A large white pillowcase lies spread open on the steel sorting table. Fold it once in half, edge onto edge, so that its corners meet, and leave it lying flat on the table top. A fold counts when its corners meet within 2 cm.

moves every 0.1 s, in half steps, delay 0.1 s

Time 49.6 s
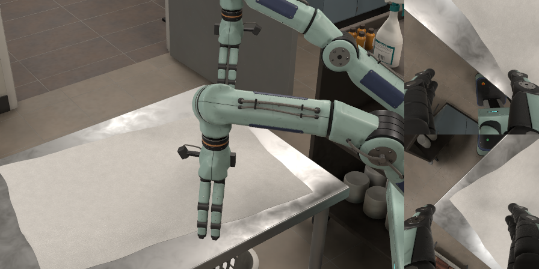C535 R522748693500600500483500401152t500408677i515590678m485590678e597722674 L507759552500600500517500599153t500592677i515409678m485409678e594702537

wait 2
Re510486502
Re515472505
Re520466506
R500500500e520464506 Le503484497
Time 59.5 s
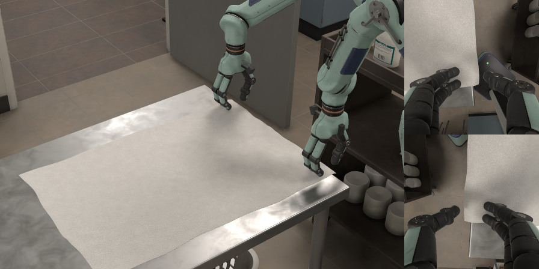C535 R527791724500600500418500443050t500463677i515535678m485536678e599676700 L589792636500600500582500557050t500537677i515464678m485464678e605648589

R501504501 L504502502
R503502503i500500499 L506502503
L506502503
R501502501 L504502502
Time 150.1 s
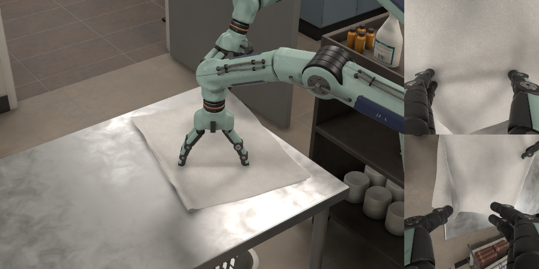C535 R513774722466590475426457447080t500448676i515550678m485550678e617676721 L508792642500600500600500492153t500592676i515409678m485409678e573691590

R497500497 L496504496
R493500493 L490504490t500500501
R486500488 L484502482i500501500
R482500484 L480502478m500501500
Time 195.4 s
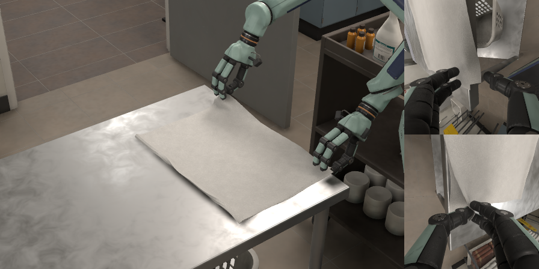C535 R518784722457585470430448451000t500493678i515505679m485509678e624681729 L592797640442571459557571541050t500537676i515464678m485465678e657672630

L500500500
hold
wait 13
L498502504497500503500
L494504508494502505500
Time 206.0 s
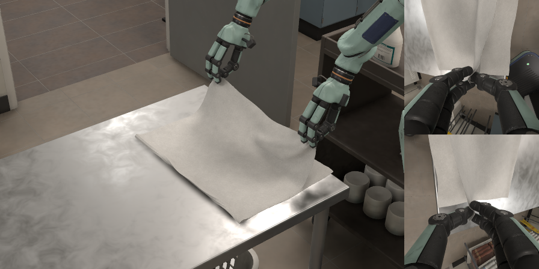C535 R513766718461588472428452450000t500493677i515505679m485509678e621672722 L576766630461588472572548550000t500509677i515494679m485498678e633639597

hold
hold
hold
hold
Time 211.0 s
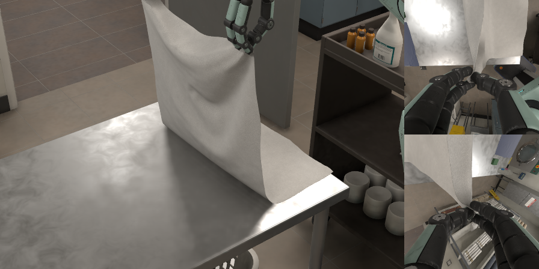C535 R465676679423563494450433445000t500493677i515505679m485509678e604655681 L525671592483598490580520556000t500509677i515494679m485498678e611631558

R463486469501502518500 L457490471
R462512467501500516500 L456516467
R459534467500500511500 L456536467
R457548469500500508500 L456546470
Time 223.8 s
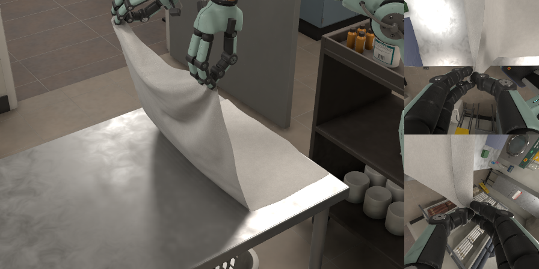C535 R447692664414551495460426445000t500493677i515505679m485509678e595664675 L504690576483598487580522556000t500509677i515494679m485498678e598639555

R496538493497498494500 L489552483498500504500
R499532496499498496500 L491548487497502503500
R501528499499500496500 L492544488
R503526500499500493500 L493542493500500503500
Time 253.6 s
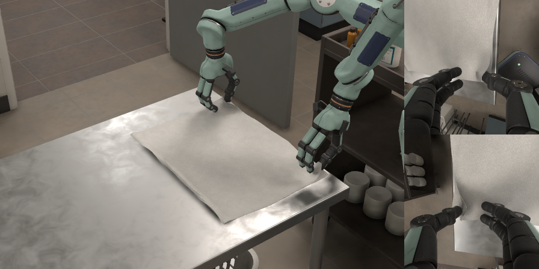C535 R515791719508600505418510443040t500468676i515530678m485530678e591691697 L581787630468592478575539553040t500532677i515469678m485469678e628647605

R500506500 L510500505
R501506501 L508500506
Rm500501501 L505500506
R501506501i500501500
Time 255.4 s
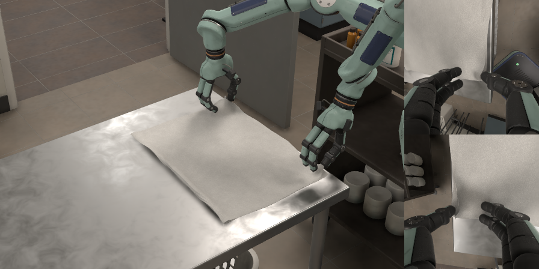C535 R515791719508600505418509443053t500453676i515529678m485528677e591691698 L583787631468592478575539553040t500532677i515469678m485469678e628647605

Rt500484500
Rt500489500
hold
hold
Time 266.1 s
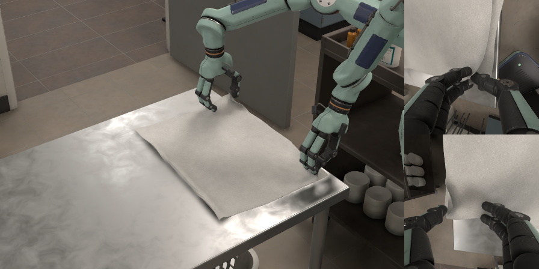C535 R514789719505600504418506443074t500435677i515531679m485531678e593687699 L579789629468592478575539553000t500510675i515492676m485493676e626648606

R500496497497500503500
R499502499501500499500 L499500499
R500502503501500499500
R501500501
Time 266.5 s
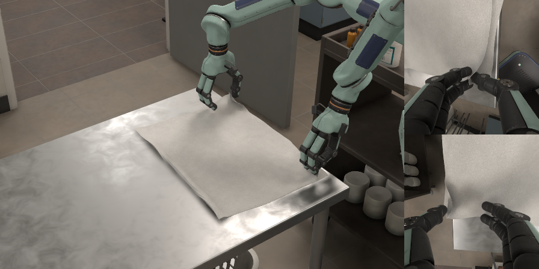C535 R514788719503600503418504443074t500435677i515531679m485531678e593687700 L579789629468592478575539553000t500510675i515492676m485493676e626649606

hold
hold
hold
hold
hold
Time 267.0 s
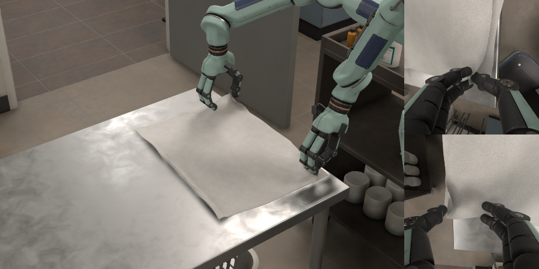C535 R515788719503600503418504443074t500435677i515531679m485531678e593687700 L579789629468592478575539553000t500510675i515492676m485493676e626649606

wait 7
Ri500515501m500515501
Ri500518502m500518502
Ri500518502m500518502
Ri500518500m500518500
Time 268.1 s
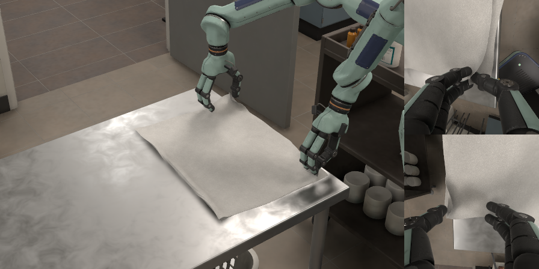C535 R515788719503600503418504443088t500435677i515545680m485545680e593687700 L579789629468592478575539553000t500510675i515492676m485493676e626649606

Ri500518499m500518499
Ri500518499m500518499
Ri500517498m500517498
Ri500514498m500513498
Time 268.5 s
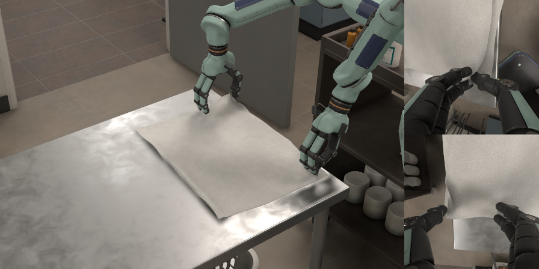C535 R515788719503600503418504443108t500435677i515565680m485565680e593687700 L579789629468592478575539553000t500510675i515492676m485493676e626649606

Ri500511499m500511499
Ri500508499m500508499
hold
Rm500503500
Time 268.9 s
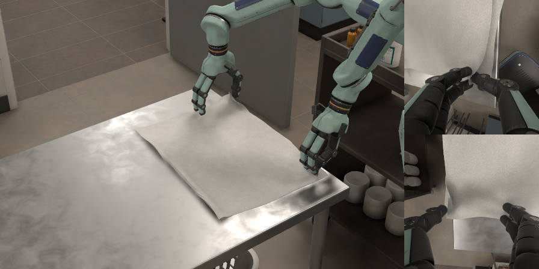C535 R515788719503600503418504443122t500435677i515579678m485579678e593687700 L579789629468592478575539553000t500510675i515492676m485493676e626649606

hold
R500502500501500499500i500501500m500501500
R499502499503500497500
R497504497503500494500t500501500
R500504497503500494500
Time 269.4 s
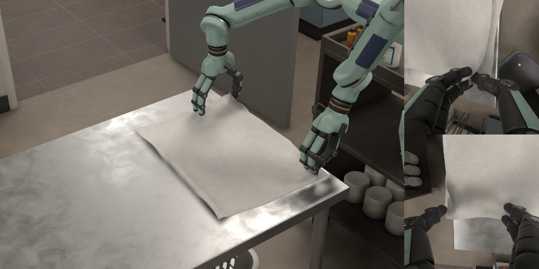C535 R514789719505600504418506443124t500434677i515580678m485581678e592688698 L579789629468592478575539553000t500510675i515492676m485493676e626649606

R500506497503500494500
Rt500501500
R500502500503500497500
hold
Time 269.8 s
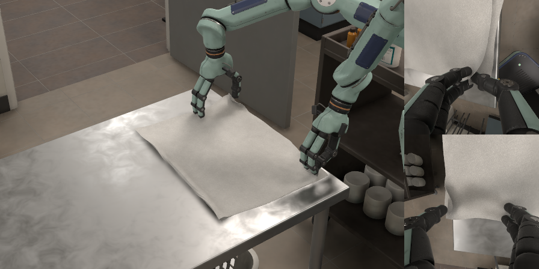C535 R514790719508600505418509443123t500435677i515581678m485581678e590690697 L579789629468592478575539553000t500510675i515492676m485493676e626649606

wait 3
R500502500
R500504500
R500504500
R500506500
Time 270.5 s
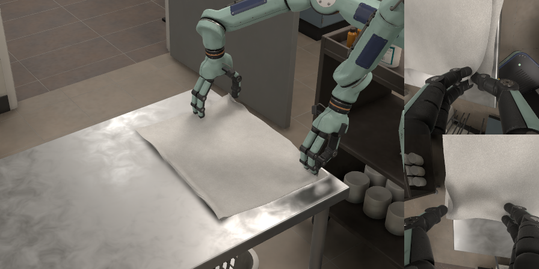C535 R514790719508600506418510443123t500435677i515581678m485581678e590690697 L579789629468592478575539553000t500510675i515492676m485493676e626649606

hold
hold
hold
R500506500500500497500
R500508500
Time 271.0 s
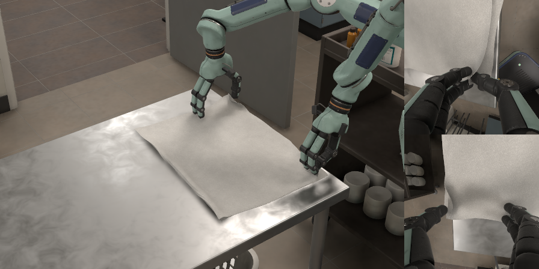C535 R514790719507600506418509443123t500435677i515581678m485581678e591690697 L579789629468592478575539553000t500510675i515492676m485493676e626649606

R501510499
R504512499
R504512499
hold
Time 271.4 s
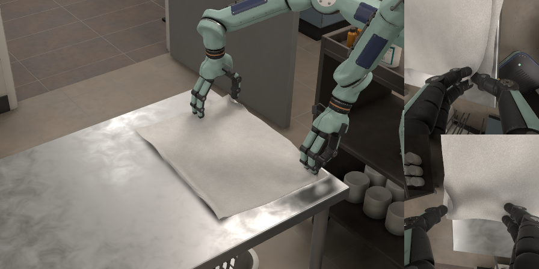C535 R514790719506600505418508443123t500435677i515581678m485582678e591690697 L579789629468592478575539553000t500510675i515492676m485493676e626649606

hold
Rt500490500
hold
Rt500491500
Rt500492500
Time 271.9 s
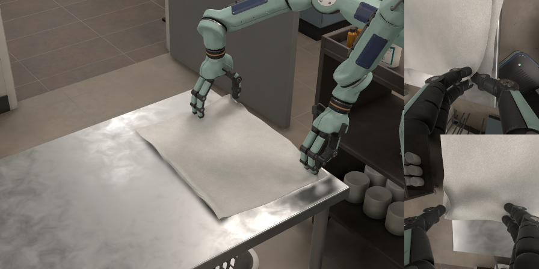C535 R514790719506600505418508443131t500428677i515581678m485581678e591690698 L579789629468592478575539553000t500510675i515492676m485493676e626649606

Rt500492500
Rt500491499
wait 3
Rt500500502
hold
Rt500498502
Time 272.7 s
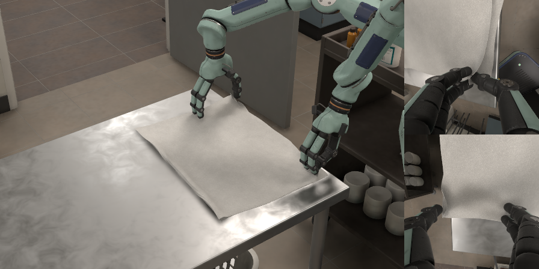C535 R514790718506600505418508443132t500426679i515580678m485580678e591690697 L579789629468592478575539553000t500510675i515492676m485493676e626649606

Rt500494500
Rt500492499
Rt500491498
Rt500491498
hold
Rt500491498
hold
Rt500491498
Rt500490497
hold
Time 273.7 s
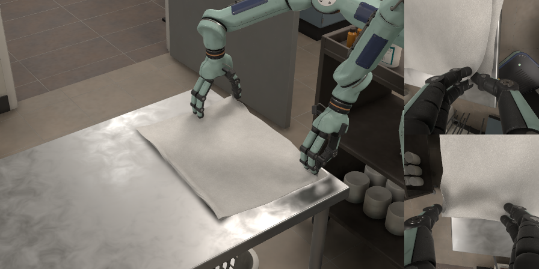C535 R514790718506600505418507443135t500422681i515580678m485578678e591690697 L579789629468592478575539553000t500510675i515492676m485493676e626649606

Rt500490497
Rt500490497
hold
Rt500490497
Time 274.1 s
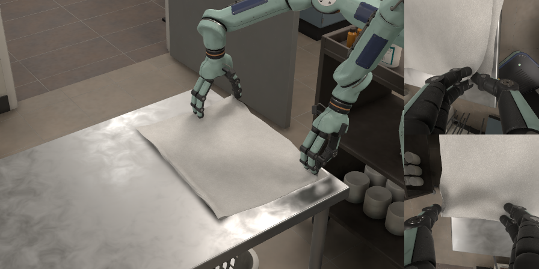C535 R514790718506600505418507443136t500420680i515580678m485576679e591690697 L579789629468592478575539553000t500510675i515492676m485493676e626649606

hold
Rt500490496
Rt500489496
hold
Rt500490497
hold
Rt500490496
Rt500489496
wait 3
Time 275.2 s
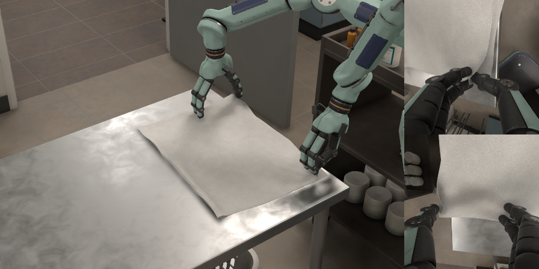C535 R514790718506600505418507443140t500415680i515580678m485574679e591690698 L579789629468592478575539553000t500510675i515492676m485493676e626649606

hold
Rt500493495i500504500
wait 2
Rt500498497
Rt500501498
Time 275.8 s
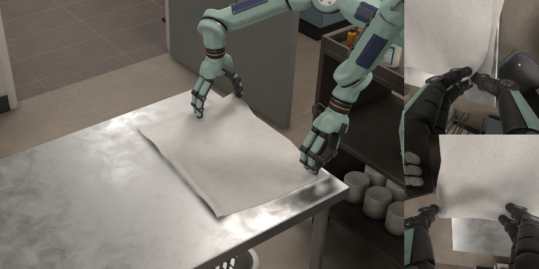C535 R514790718506600505418507443141t500416678i515584678m485574679e591690698 L579789629468592478575539553000t500510675i515492676m485493676e626649606

Rt500503499
Rt500504500
Rt500505500m500506500
Rt500505500
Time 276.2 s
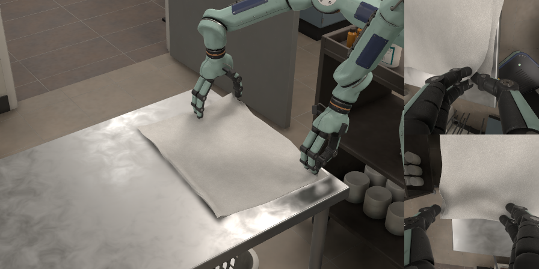C535 R514790719506600505418508443137t500421677i515584678m485577679e591690698 L579789629468592478575539553000t500510675i515492676m485493676e626649606

Rm500505500
Rm500505500
hold
hold
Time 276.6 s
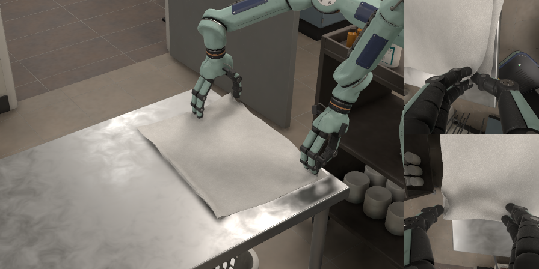C535 R514790719506600505418508443133t500428677i515584678m485582679e591690698 L579789629468592478575539553000t500510675i515492676m485493676e626649606

hold
R503508500500498497500
R503504503497498500500
R503500503496500501500
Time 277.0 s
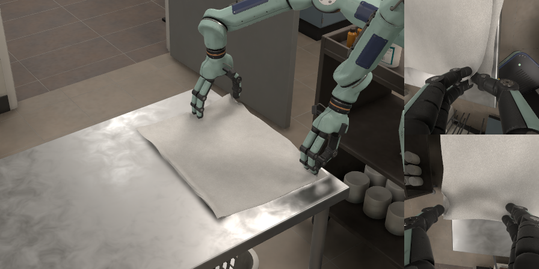C535 R514790719505600504418506443133t500428677i515584678m485583679e592689699 L579789629468592478575539553000t500510675i515492676m485493676e626649606

R501498501496500501500m500502499
R501496501497500503500
hold
hold
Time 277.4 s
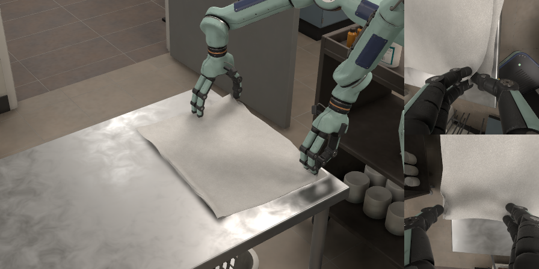C535 R514790719503600501418503443135t500427677i515584678m485584678e593688700 L579789629468592478575539553000t500510675i515492676m485493676e626648606

hold
R499500499
hold
hold
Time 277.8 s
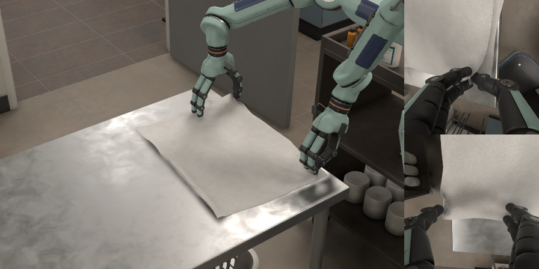C535 R514790719503600501418503443136t500426677i515584678m485584678e593689700 L579789629468592478575539553000t500510675i515492676m485493676e626648606

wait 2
R503496503498500504500t500496500i500497500m500498500
R507494505495500507500t500500499i500494500m500494500
R508492506495500507500t500504500i500491500m500491500
R508494503495500507500t500507500i500490500m500490500
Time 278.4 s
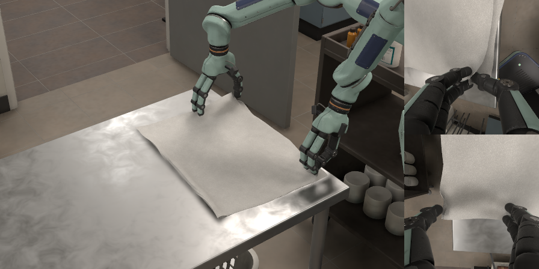C535 R515789720500600500418500443132t500425677i515580678m485580678e596686703 L579789629468592478575539553000t500510675i515492676m485493676e626649606

R510496505t500506500i500490500m500490500
R510496507t500504500i500489500m500489500
R510498507t500503500i500489500m500489500
R511500509t500504500i500488500m500489500
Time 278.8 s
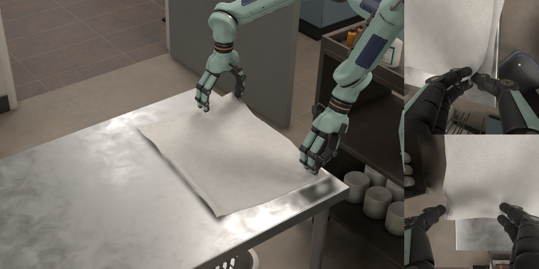C535 R517788721498600498418497443112t500432677i515567678m485567678e598683705 L579789629468592478575539553000t500510675i515492676m485493676e626649606

R511500509t500506500i500488500m500489500
R510500507t500507500i500488500m500488500
R508498506t500507500i500489500m500488500
R508498503t500508500i500489500m500488500
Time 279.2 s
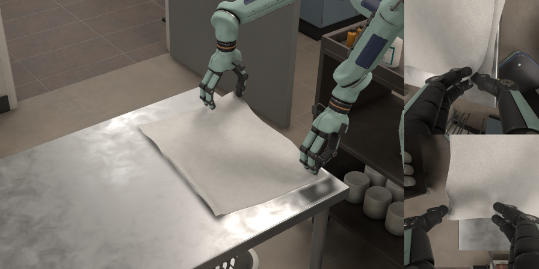C535 R519788723498600498418497443092t500439677i515553678m485554678e600682706 L579789629468592478575539553000t500510675i515492676m485493676e626649606

R508498503t500508500i500488500m500489500
R510500505t500508500i500488500m500488500
R508500506t500509500i500488500m500488500
R508498506t500510500i500488500m500488500
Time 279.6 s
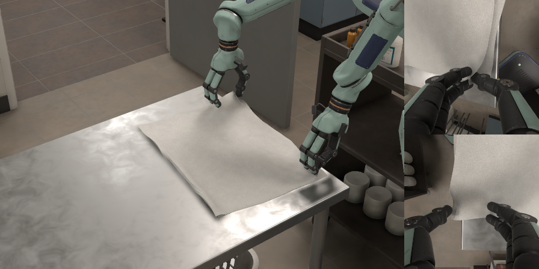C535 R521788724498600498418497443072t500447677i515541678m485542678e601681707 L579789629468592478575539553000t500510675i515492676m485493676e626649606

R511498506t500511500i500488500m500488500
R511500506t500511500i500495500m500495500
R508500506t500511500i500495500m500495500
R507500505t500511500m500497500
